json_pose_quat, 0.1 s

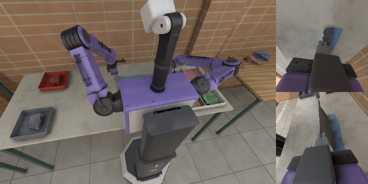R 439 -170 982, 3 89 -46, 100 -3 0, 2. L 450 161 971, 2 -14 -99, 100 -3 2, 2. Base. Camera -306 190 1667, 63 -17 -76, -23 -97 3
{"right": {"position": [0.439, -0.170, 0.982], "rotation": [0.362, -0.615, -0.593, -0.372], "gripper": 0.002}, "left": {"position": [0.450, 0.161, 0.971], "rotation": [0.055, 0.717, 0.694, -0.042], "gripper": 0.002}, "base": [0.000, 0.000, 0.000]}

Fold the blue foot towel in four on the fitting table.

{"right": {"position": [0.410, -0.169, 0.964], "rotation": [0.360, -0.616, -0.595, -0.370], "gripper": 0.000}, "left": {"position": [0.424, 0.163, 0.952], "rotation": [0.032, 0.715, 0.695, -0.064]}}
